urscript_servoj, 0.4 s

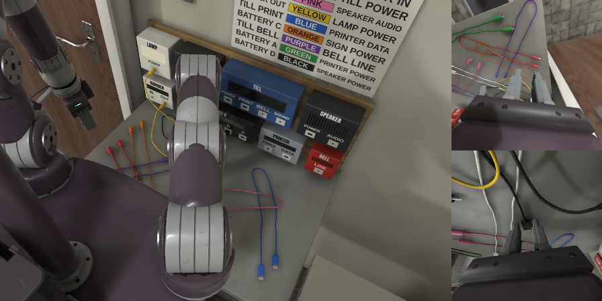R joints -31 80 -11 82 -17 48 155, 441 -20 23, -15 -35 -93, 93 -36 -1, 26. L joints 31 2 26 138 34 12 -90, 272 287 207, 12 -6 -99, 43 90 0, 25. Torso joints 777. Base. Camera -130 -312 896, 57 26 -78, 48 -87 6
servoj([-0.5367, 1.3982, -0.1882, 1.4229, -0.3012, 0.8456, 2.7090]) # right
rq_move(184) # right
servoj([0.5438, 0.0427, 0.4465, 2.4010, 0.5919, 0.2080, -1.5624]) # left
rq_move(188) # left
set_torso([0.777])
set_base([0.000, 0.000, 0.0000])

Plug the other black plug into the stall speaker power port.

servoj([-0.5360, 1.4174, -0.1849, 1.4058, -0.3026, 0.8418, 2.7101]) # right
rq_move(255) # right
servoj([0.5433, 0.0437, 0.4464, 2.4002, 0.5919, 0.2083, -1.5620]) # left
set_base([0.000, 0.000, 0.0002])
